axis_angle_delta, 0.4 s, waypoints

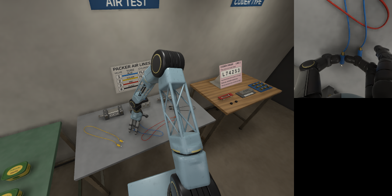R 674 97 37, 0 0 -100, -79 61 1, 9, tips 0 -19 157, 30 100 173, 0 14 160, -30 100 173. Base. Camera 22 182 915, 73 -19 -65, -26 -97 0

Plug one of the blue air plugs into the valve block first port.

position: 5.9 -0.2 1.8; rotation: 0.47 0.32 -0.82 25.9; gripper: 0.0; thumb: 0.0 0.3 -0.2; index: 0.0 0.0 0.0; middle: 0.0 -0.5 -0.2; ring: 0.0 0.1 0.0
